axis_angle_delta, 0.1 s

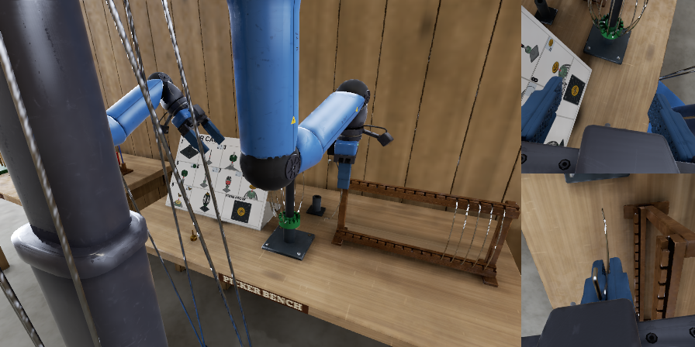R 377 -301 982, 0 0 -100, 100 3 0, 6. L 353 83 1057, 6 -67 -74, -100 -9 0, 94. Base. Camera -331 -381 1309, 84 38 -40, 40 -92 -3

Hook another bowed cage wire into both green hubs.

right position: 0.7 2.1 0.3; rotation: 0.02 -0.02 1.00 9.0; gripper: 0.0
